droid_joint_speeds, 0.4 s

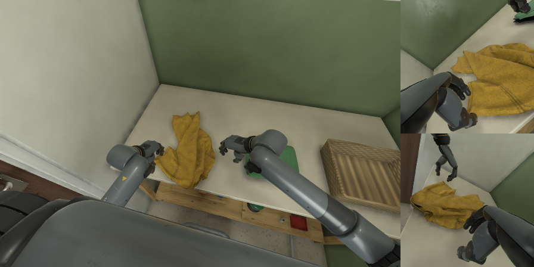R joints 18 42 -49 122 38 -60 4, 445 -29 890, 0 0 -100, 51 86 0, 40, tips 17 19 123, 26 75 124, 6 75 125, -15 76 121. L joints -33 21 -10 130 8 -58 10, 379 287 842, 0 1 -100, -100 6 0, 40, tips 17 -18 123, 26 -75 124, 6 -75 124, -15 -75 121. Torso joints 731. Base. Head 14 54. Camera 121 18 1476, 56 14 -81, 25 -97 0

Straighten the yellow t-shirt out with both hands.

[0.15, -0.09, -0.12, -0.17, 0.15, 0.04, -0.23, 0.58, 0.000, 0.000, 0.000, 0.000, 0.000, 0.000, 0.000, 0.000, 0.000, 0.000, 0.000, 0.000, -0.02, 0.30, -0.06, 0.08, 0.41, 0.10, -0.36, 0.58, 0.000, 0.000, 0.000, 0.000, 0.000, 0.000, 0.000, 0.000, 0.000, 0.000, 0.000, 0.000, 0.000, 0.000, 0.000, 0.000, 0.00, 0.00]
